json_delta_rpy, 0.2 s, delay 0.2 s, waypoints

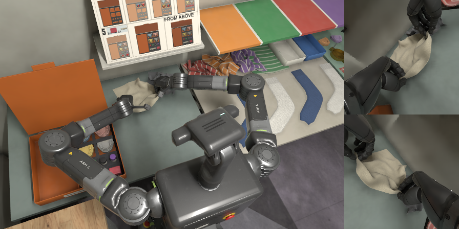R 585 -50 860, 3 2 -100, 91 40 3, 0, tips 15 42 123, 21 55 125, 4 55 124, -13 50 121, -28 53 109. L 544 123 842, 3 -1 -100, -96 26 -3, 1, tips 16 -41 123, 21 -57 124, 4 -58 124, -12 -54 122, -28 -56 109. Base. Camera -114 215 1901, 46 -23 -86, -34 -94 7

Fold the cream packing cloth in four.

{"right": {"position": {"x": -17.1, "y": -8.3, "z": 6.9}, "rotation": {"roll": 0.1, "pitch": -0.1, "yaw": -0.3}, "thumb": {"thumb_x": 0.9, "thumb_y": 6.6, "thumb_z": -2.7}, "index": {"index_x": 0.0, "index_y": -5.3, "index_z": -1.7}, "middle": {"middle_x": 0.1, "middle_y": -0.6, "middle_z": -0.3}, "ring": {"ring_x": 0.0, "ring_y": 0.2, "ring_z": 0.0}, "little": {"little_x": 0.3, "little_y": 1.6, "little_z": 0.0}}, "left": {"position": {"x": -10.4, "y": -4.1, "z": 12.8}, "rotation": {"roll": 0.0, "pitch": -0.1, "yaw": 0.3}, "thumb": {"thumb_x": -0.5, "thumb_y": -2.2, "thumb_z": -1.3}, "index": {"index_x": -0.4, "index_y": 1.5, "index_z": -0.3}, "middle": {"middle_x": 0.2, "middle_y": 1.1, "middle_z": -0.6}, "ring": {"ring_x": 0.0, "ring_y": 0.1, "ring_z": 0.0}, "little": {"little_x": 0.2, "little_y": -1.4, "little_z": 0.0}}, "base": {"forward": -0.6, "left": 0.0, "turn_left": 0.0}}
